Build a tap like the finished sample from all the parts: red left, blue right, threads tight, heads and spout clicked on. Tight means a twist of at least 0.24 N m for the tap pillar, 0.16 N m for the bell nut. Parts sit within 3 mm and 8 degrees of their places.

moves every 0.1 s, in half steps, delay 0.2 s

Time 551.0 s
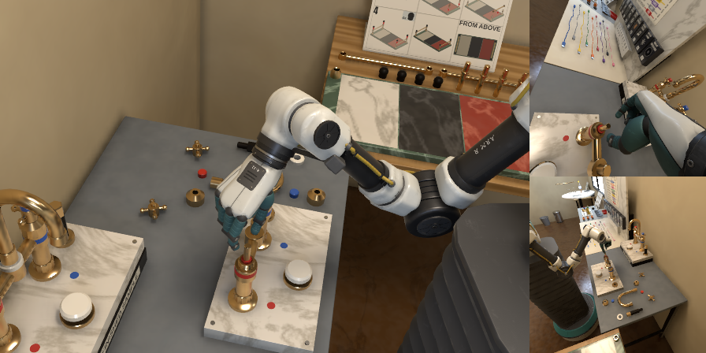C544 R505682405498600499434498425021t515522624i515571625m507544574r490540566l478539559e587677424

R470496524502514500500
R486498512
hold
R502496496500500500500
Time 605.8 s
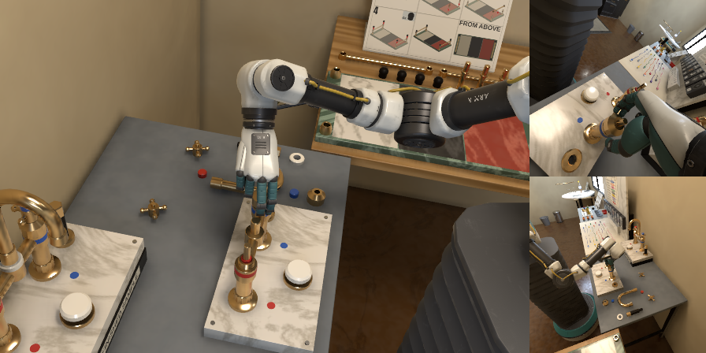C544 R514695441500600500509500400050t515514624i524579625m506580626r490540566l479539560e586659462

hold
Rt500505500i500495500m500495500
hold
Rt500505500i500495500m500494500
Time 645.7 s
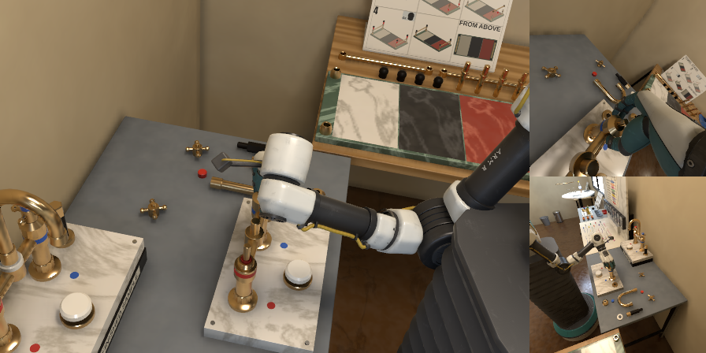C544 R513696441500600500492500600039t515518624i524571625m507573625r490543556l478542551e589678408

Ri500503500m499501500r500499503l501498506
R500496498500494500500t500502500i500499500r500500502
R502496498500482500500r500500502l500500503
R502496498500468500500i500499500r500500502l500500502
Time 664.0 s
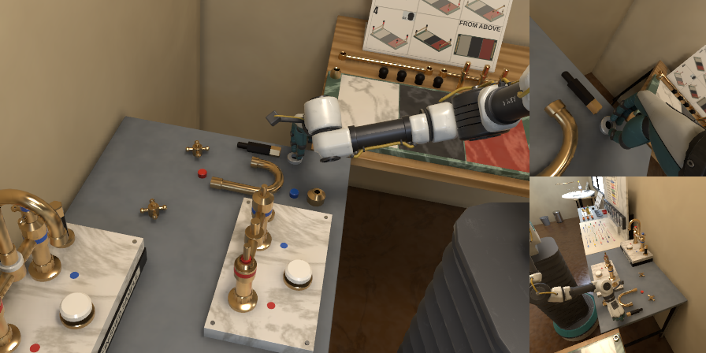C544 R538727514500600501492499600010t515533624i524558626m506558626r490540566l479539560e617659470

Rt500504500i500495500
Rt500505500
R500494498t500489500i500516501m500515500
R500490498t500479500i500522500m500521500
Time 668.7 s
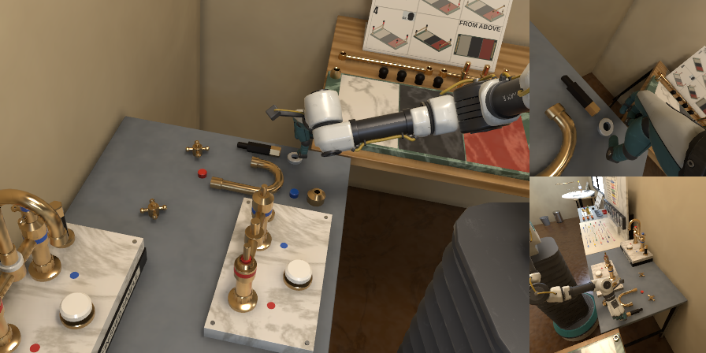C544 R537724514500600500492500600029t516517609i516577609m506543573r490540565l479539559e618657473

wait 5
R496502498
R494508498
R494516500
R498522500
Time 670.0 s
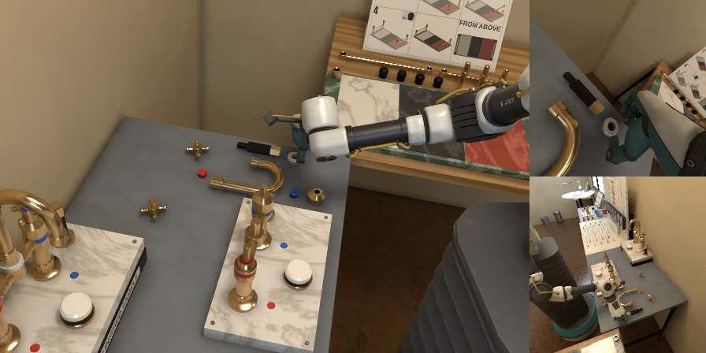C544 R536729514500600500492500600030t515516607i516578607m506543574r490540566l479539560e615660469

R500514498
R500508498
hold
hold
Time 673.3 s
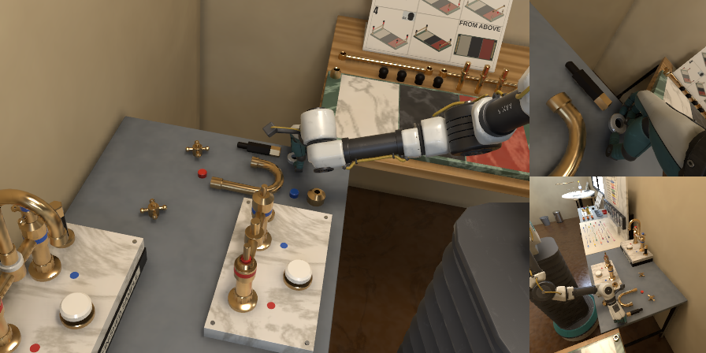C544 R537736514500600500492500600021t517521606i517571607m506544573r490540565l479539559e613664464

Ri500496500m500500497r500500497l501500497
Rt500503500i500496500m500500497
Rm500500497r500500497l500500498
Rm500500497r500500497l500500498
hold
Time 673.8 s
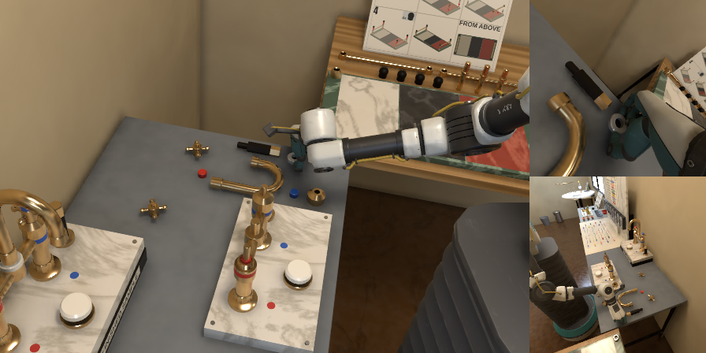C544 R537736514500600500492500600020t516522606i517570607m506544569r490540562l479539556e613664464

R500492498m500501498r500501498l500501498
R500484498
R500478500
R498476500m500500499r499501499l500501499
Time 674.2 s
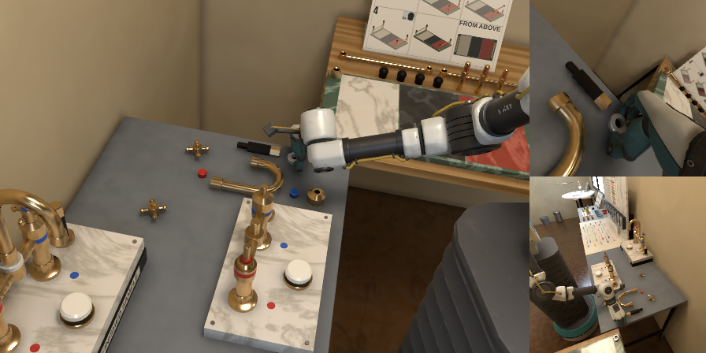C544 R537736514500600500492500600020t516522607i517570608m506544566r491540559l479540553e613664465

R498474498
R498476496
R500484496
hold
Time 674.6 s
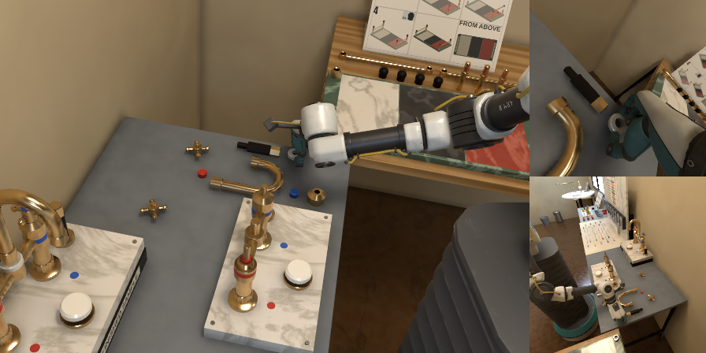C544 R537732514500600500492500600020t516523607i517570608m506545565r490542557l479541552e615662467

hold
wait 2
R498488496
R496478492500498500500
R492462486500496500500
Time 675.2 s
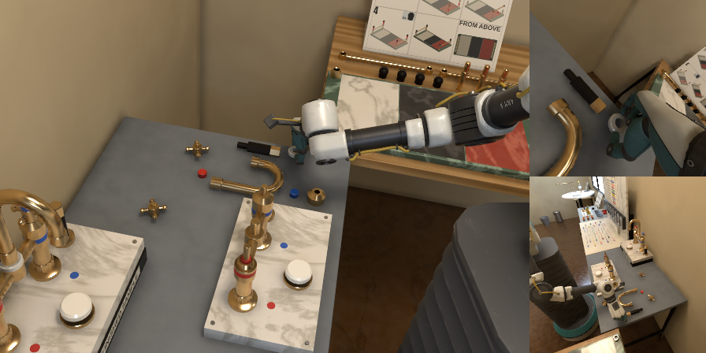C544 R537730514500600500492500600020t516523607i517570608m506544564r490542557l478541552e615661468

R484450478500492500500
R472444466500486500500
R460444458500480500500
R452446452500476500500
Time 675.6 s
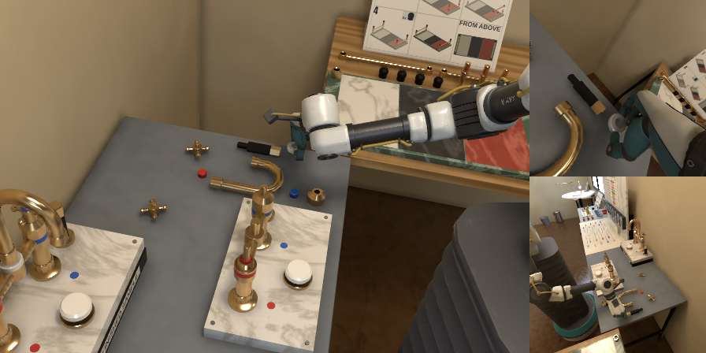C544 R535724512500600500489500599020t516523607i517570608m506544564r490542557l478541552e616658471

R448450450500474500500
R446454450500472500500
R444456450500470500500
R444458450500468500500
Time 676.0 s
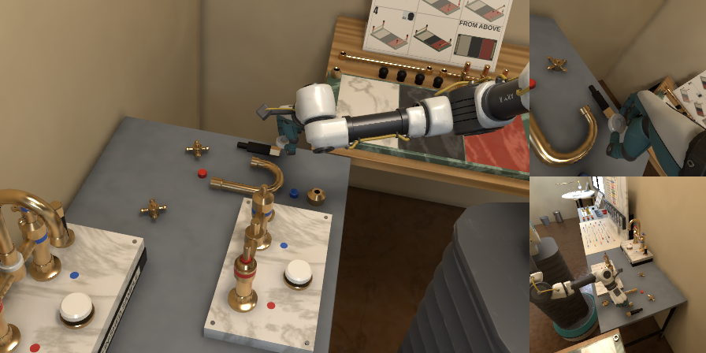C544 R526714503500600500474500597020t516523607i517570608m506544564r490542557l478541552e614658471

R448458450500468500500
R454460446500466500500
R460462442500464500500
R460462440498462500500
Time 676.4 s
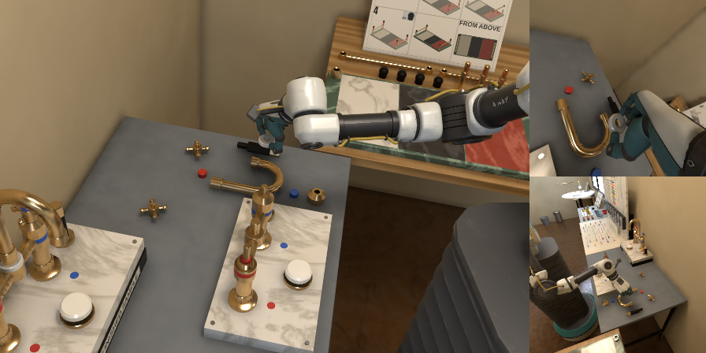C544 R516706494500600500454500589020t516523607i517570608m506544564r490542557l478541552e609661468

R460462440498462500500
R460462438500462500500
R464468436500462500500
R464468436500462500500
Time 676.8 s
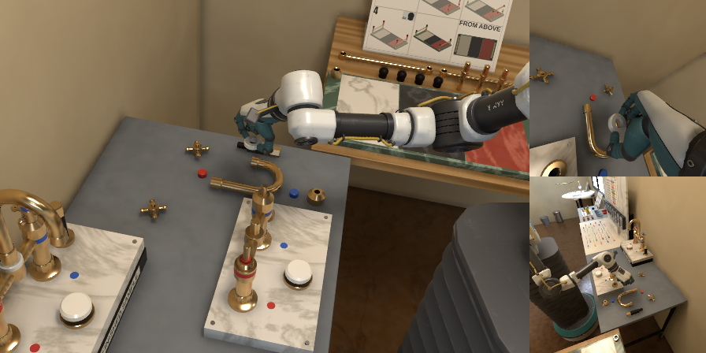C544 R509700484501600500436501577020t517523607i517570608m506544564r490542557l478541552e604663464

R466468436500462500500
R468472432500462502500
R474476428500464502500
R480482424498464500500
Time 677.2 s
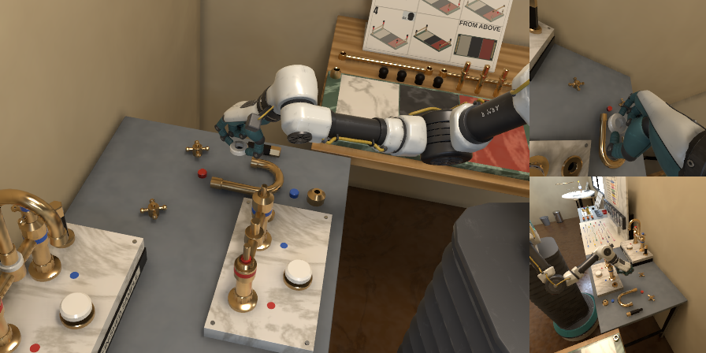C544 R500693470501600500416501555020t517523607i517570608m506544564r490542557l478541552e598667458

R486482422498462500500
R490484422500462500500
R490486422500462500500
R492488422500464500500
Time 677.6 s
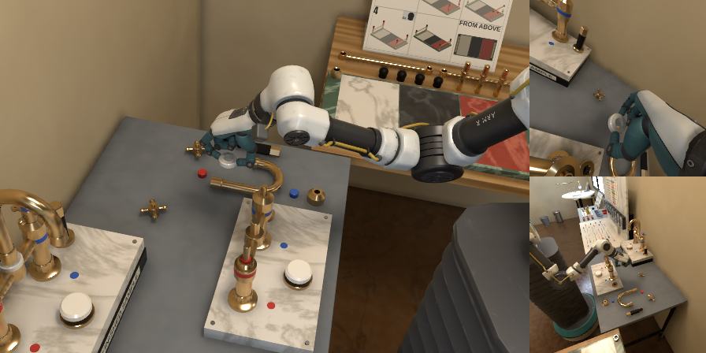C544 R496690458501600500406501535020t517523607i517570608m506544564r490542557l478541552e594670450

R498488422498464500500
R508488422500464500500
R520492422500466500500
R538494428500474500500
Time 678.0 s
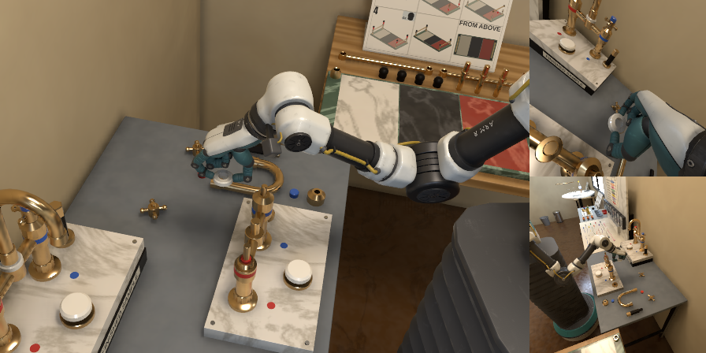C544 R494688441501600500400501506020t517523607i517570608m506544564r490542557l478541552e590674440

R554500436500480502500
R558508452500486502500
R552516466500492500500
R540516480
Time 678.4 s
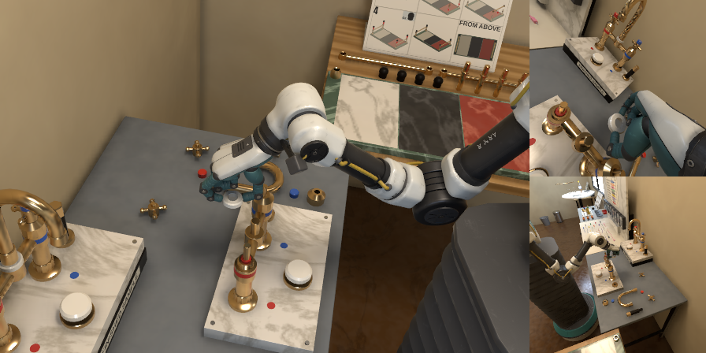C544 R499687428500600501401500488020t517523607i517570608m506544564r490542557l478541552e594678431

R526512490
hold
hold
R500498496
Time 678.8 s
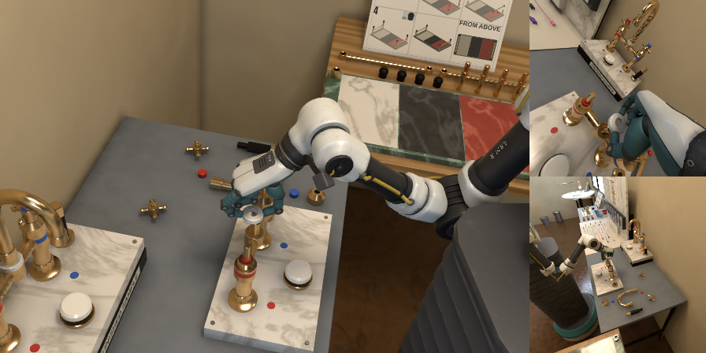C544 R509690422500600501401500483020t517523607i517570608m506544564r490542557l478541552e602680427

hold
hold
hold
hold
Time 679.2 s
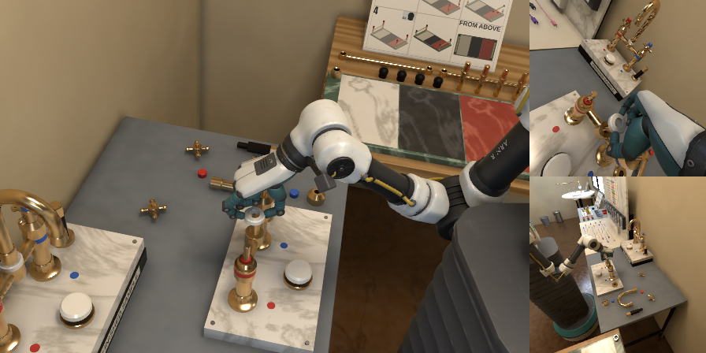C544 R510691422500600501401500484020t517523607i517570608m506544564r490542557l478541552e602680426

R502500498
R502502498
R504504498
R506506498
R506504498
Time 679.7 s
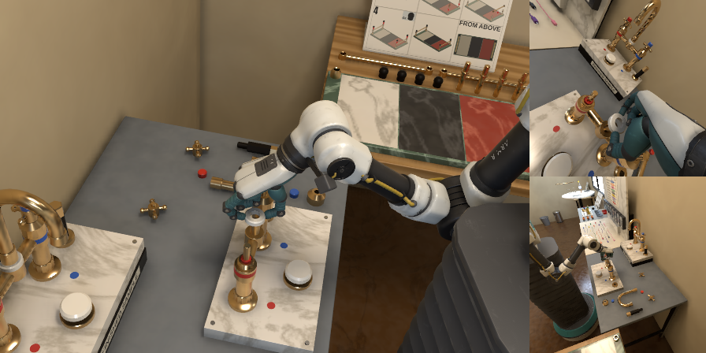C544 R510691422500600501401500484020t517523607i517570608m506544564r490542557l478541552e603680426

R504502498
R502500498
hold
hold
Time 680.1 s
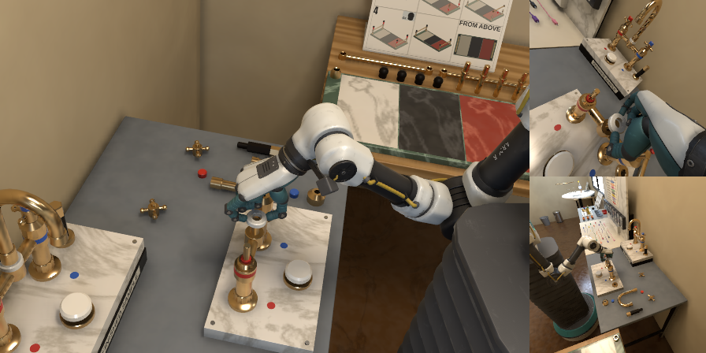C544 R511692422500600501401500484020t517523607i517570608m506544564r490542557l478541552e604681426

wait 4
R500498498
R498500498
hold
R498498498
hold
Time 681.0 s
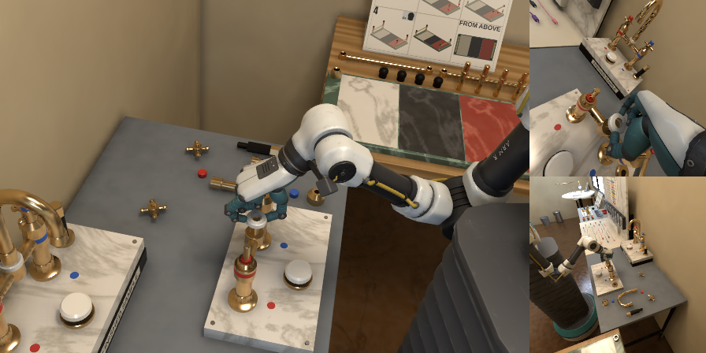C544 R510693422500600501401500484020t517523607i517570608m506544564r490542557l478541552e604681426

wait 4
R502498500
R502500500
R500502500
R500504498
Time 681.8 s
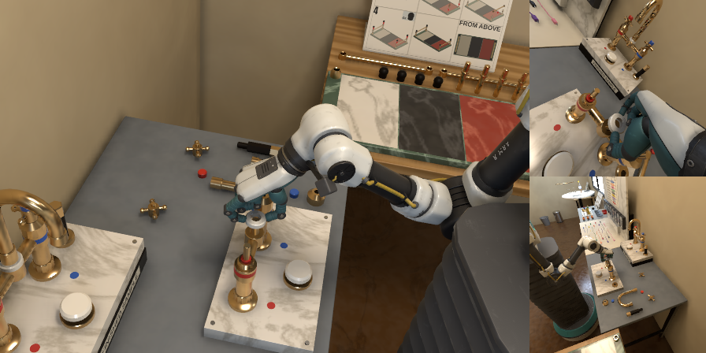C544 R510693422500600501401500484020t517523607i517570608m506544564r490542557l478541552e604681427

R500504498
R500506498
R500506498
R502504498
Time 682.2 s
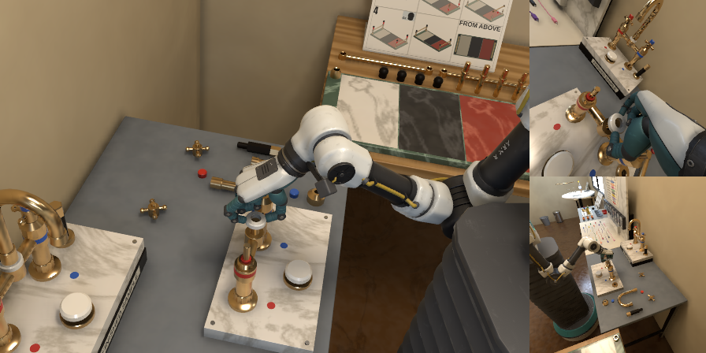C544 R510694423500600501401500484020t517523607i517570608m506544564r490542557l478541552e605681427

R502504498
R500504498
R500504498
R500504498
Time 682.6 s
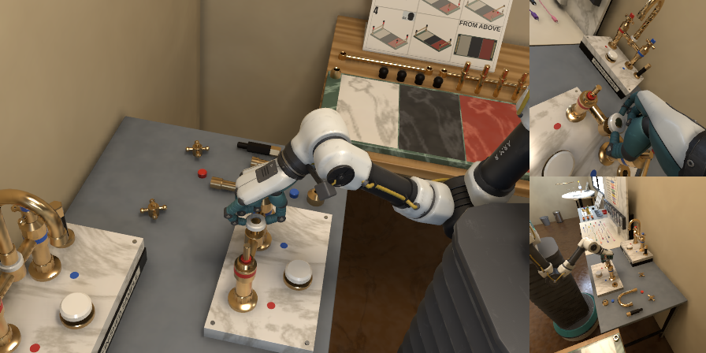C544 R510695423500600501401500484020t517523607i517570608m506544564r490542557l478541552e606681427

hold
hold
hold
hold
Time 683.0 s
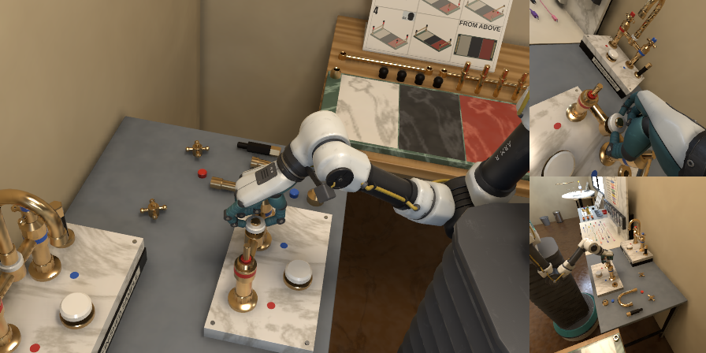C544 R510697423500600501401500484020t517523607i517570608m506544564r490542557l478541552e606681427

hold
R502500498
R502502498
R500506498
R500508500
R500506498
R500504498
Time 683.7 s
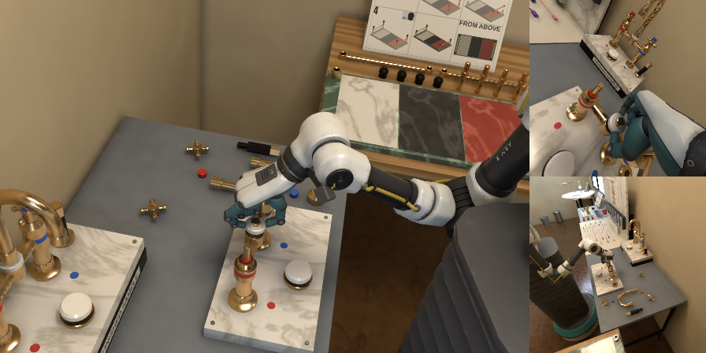C544 R510698423500600501401500484020t517523607i517570608m506544564r490542557l478541552e606681427

hold
hold
hold
Rt500501500i500498499
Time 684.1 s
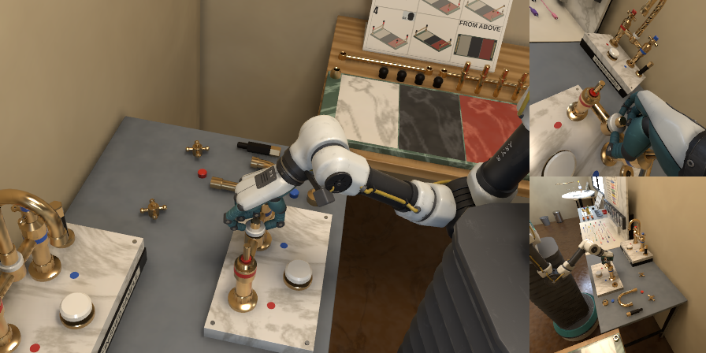C544 R510699423500600501401500484020t517523607i517570608m506544564r490542557l478541552e607681426

Rt501500500i500499500
Rt500498500i500502500
Rt499495500i500504500
Rt498493501i499508500m500499502r500500502l500499502
Rt498495500m500499505r500498503l500498503
